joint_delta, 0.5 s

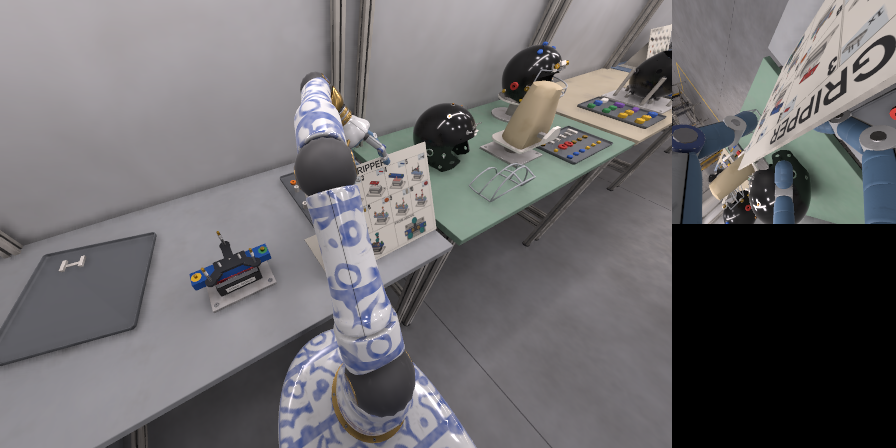R joints 5 39 -24 59 -27 93 -35, 491 -308 255, -41 -55 -73, 87 1 -49, 55, tips 0 -35 147, 31 18 147, -31 18 146. Torso joints 513. Base. Head -30 47. Camera 9 111 657, 59 -34 -73, -50 -87 0

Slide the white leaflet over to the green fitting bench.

R608571501389514473419501t500499500i500499500m500500500 B500500500
